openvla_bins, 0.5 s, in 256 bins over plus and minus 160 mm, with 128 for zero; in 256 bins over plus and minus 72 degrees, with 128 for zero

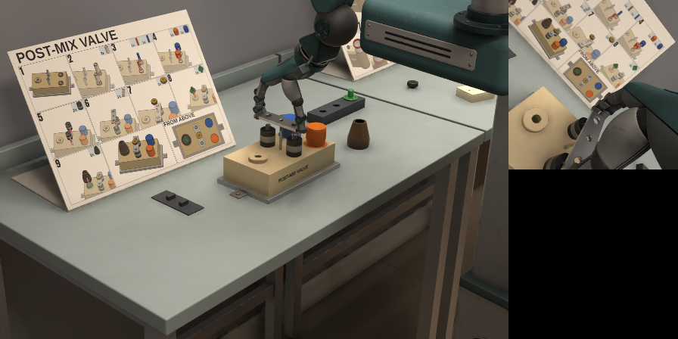R 50 -96 1614, 2 88 47, -75 -30 59, 90, tips 16 -5 125, 21 100 126, 4 100 126. Base. Camera 731, 1 -90 -43

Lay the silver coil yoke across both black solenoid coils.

128 142 134 128 128 128 199 127 129 127 128 128 128 128 128 128 128 128 128
